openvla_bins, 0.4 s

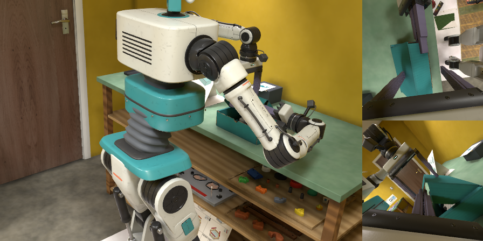R 290 -52 1588, -65 -32 69, 45 57 69, 2. L 250 -81 1645, -3 91 41, -77 24 -59, 121. Base. Camera 722, 4 -92 -40

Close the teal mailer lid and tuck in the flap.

133 132 134 161 144 93 0 129 129 128 128 128 128 239 128 128 128
